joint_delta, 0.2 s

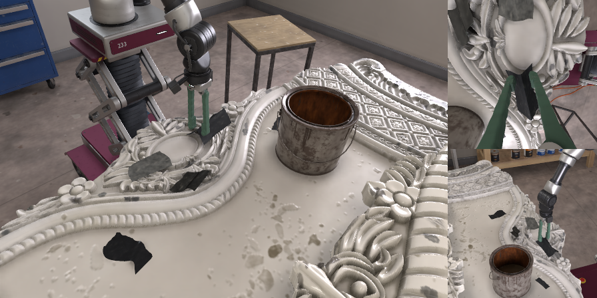R joints 24 54 25 98 -36 35 -78, 578 -65 780, 0 -1 -100, -98 -18 0, 32. Torso joints 180. Camera 1153 -535 1370, -52 52 -67, 69 73 3

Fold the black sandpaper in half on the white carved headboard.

R501497503499503507498487
